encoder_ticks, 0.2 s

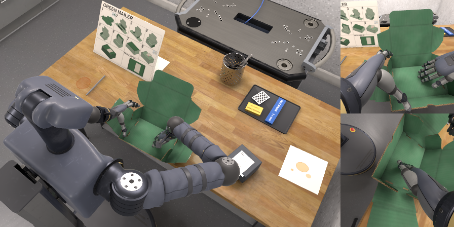R joints 71 37 -103 104 71 -59 -15, 421 -118 786, -1 -41 -91, 6 91 -41, 28, tips 55 104 74, 27 141 100, 4 153 103, -18 145 97, -40 123 85. L joints 18 48 -60 136 0 -69 106, 402 88 863, 17 -53 -83, -95 -31 0, 96, tips 17 35 109, 21 -129 107, 4 -131 108, -12 -131 104, -31 -125 84. Torso joints 707. Base. Camera -102 -491 2063, 45 32 -83, 59 -81 0
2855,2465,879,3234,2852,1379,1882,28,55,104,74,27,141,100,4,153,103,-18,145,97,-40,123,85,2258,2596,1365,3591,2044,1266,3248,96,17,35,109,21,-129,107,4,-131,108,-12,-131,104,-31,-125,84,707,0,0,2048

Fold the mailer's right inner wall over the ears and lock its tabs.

2858,2444,866,3215,2852,1347,1889,13,55,104,74,27,143,97,5,143,113,-18,145,98,-40,123,85,2261,2604,1369,3579,2062,1291,3246,96,15,36,107,21,-129,107,4,-131,107,-12,-131,105,-31,-125,84,707,0,0,2048
